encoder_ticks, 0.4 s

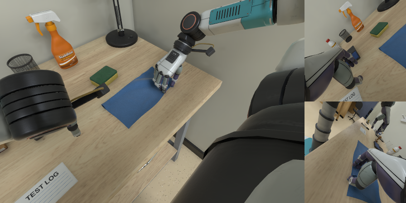R joints -42 93 17 97 135 -61 -100, 348 -408 17, 1 6 -100, 8 100 6, 34, tips 14 24 122, 21 73 123, 4 73 123, -12 73 119, -28 75 108. L joints 84 16 -94 126 45 -101 105, 387 -64 102, 0 0 -100, -100 3 0, 40, tips 15 -20 122, 21 -75 123, 4 -75 123, -13 -76 120, -28 -77 107. Torso joints 453. Camera 92 -55 457, 44 -45 -78, -72 -69 0
1567,3108,2240,3153,3582,1357,915,34,14,24,122,21,73,123,4,73,123,-12,73,119,-28,75,108,3001,2229,984,3484,2556,895,3247,40,15,-20,122,21,-75,123,4,-75,123,-13,-76,120,-28,-77,107,453

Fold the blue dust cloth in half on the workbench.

1537,3141,2240,3125,3626,1348,857,51,15,10,122,21,78,123,4,78,123,-12,78,119,-28,80,107,3001,2228,984,3482,2557,895,3246,40,15,-21,122,21,-75,122,4,-74,123,-13,-75,120,-27,-76,107,453
